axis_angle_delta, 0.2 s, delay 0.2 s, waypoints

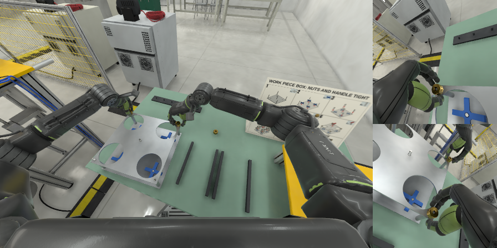R 485 42 106, -1 -1 -100, 32 95 -1, 28, tips 15 25 125, 23 68 125, 6 68 125, -10 40 66, -21 39 60. L 564 305 108, 0 -2 -100, -97 -24 0, 28, tips 15 -25 124, 23 -68 125, 6 -68 125, -10 -40 66, -21 -39 59. Base. Head 0 52. Camera 99 2 592, 62 0 -79, 0 -100 0

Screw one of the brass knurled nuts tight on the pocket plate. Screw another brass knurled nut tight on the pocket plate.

right position: 0.1 0.0 0.1; rotation: 0.02 0.01 1.00 28.8; gripper: 1.6; thumb: 0.0 0.7 0.0; index: 0.0 -0.5 0.0; middle: 0.0 -0.7 0.0; ring: 0.0 0.1 -0.1; little: 0.1 0.0 0.0
left position: 0.1 -0.1 0.0; rotation: -0.01 0.01 1.00 34.3; gripper: 1.8; thumb: 0.0 -0.5 0.0; index: 0.0 0.4 0.0; middle: 0.0 0.7 0.0; ring: 0.0 0.0 -0.1; little: 0.0 0.0 0.0
base: 0.0 0.0 0.0
